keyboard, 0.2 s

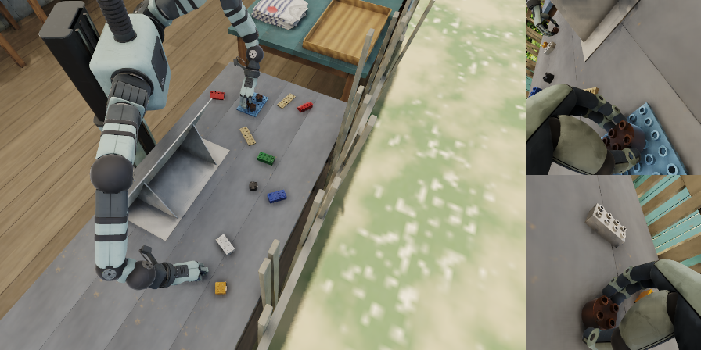R -209 925 199, 0 100 0, 95 0 30, 37, tips 13 15 104, 20 64 105, 5 65 105, -8 34 56. L -64 914 919, 0 100 0, 27 0 96, 24, tips 13 -20 104, 20 -57 105, 5 -57 105, -8 -35 47. Base. Camera 945, 1 86 52, 100 -1 0

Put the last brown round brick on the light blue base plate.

R> x7 thumb 0 2 0 index 0 -3 0 middle 0 -3 0 L> f3 s1 x15
